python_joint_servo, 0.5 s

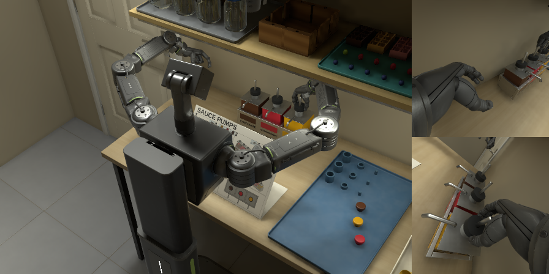R joints 94 32 -90 65 116 -65 -43, 627 -115 199, 0 -1 -100, 32 95 -1, 39, tips 13 12 105, 20 65 106, 5 62 105, -8 34 55, -18 33 50. L joints 100 66 -100 67 141 -63 -12, 580 359 243, -16 -62 -76, -97 26 0, 49, tips 13 -8 104, 20 -70 106, 5 -70 106, -8 -34 55, -18 -33 50. Torso joints 734. Base. Camera -767 -805 1391, 56 50 -66, 62 -78 -6
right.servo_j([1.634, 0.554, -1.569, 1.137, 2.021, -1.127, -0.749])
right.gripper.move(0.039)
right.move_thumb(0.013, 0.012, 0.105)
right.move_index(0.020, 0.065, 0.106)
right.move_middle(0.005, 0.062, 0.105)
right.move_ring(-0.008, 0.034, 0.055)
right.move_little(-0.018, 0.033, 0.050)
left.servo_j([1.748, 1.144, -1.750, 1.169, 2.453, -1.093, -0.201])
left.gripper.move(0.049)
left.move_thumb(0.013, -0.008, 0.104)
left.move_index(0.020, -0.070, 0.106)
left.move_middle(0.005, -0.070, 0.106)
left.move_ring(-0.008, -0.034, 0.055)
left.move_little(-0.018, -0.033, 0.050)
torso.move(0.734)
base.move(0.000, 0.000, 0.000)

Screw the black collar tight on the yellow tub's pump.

right.servo_j([1.834, 0.635, -1.855, 1.487, 1.614, -0.844, 0.290])
right.gripper.move(0.023)
right.move_thumb(0.013, 0.024, 0.103)
right.move_index(0.020, 0.059, 0.105)
right.move_middle(0.005, 0.057, 0.104)
right.move_ring(-0.008, 0.034, 0.051)
right.move_little(-0.017, 0.033, 0.046)
left.servo_j([1.747, 1.146, -1.750, 1.171, 2.454, -1.092, -0.203])
left.move_thumb(0.013, -0.008, 0.105)
left.move_middle(0.005, -0.070, 0.105)
left.move_little(-0.018, -0.032, 0.050)
torso.move(0.735)
